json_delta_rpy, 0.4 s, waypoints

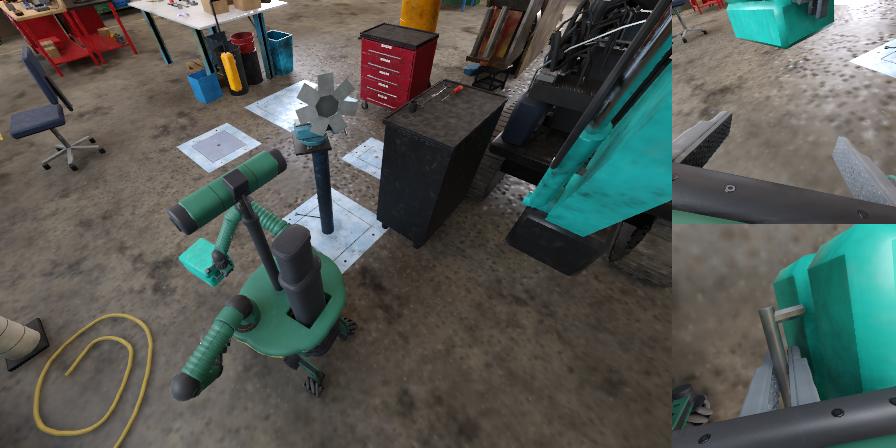R 476 35 278, 30 1 -96, 96 1 30, 11. L 295 295 230, 75 -52 -40, -66 -64 -40, 110. Base. Camera -588 377 1703, 37 -53 -76, -85 -53 -4

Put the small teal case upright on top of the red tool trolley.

{"right": {"position": {"x": 1.8, "y": -0.5, "z": 4.2}, "rotation": {"roll": 0.0, "pitch": -2.3, "yaw": 0.1}, "grip": 0.00}, "left": {"position": {"x": 0.2, "y": -0.4, "z": 0.2}, "rotation": {"roll": 0.1, "pitch": -0.1, "yaw": 0.0}}, "base": {"forward": 94.0, "left": 0.9, "turn_left": -1.4}}
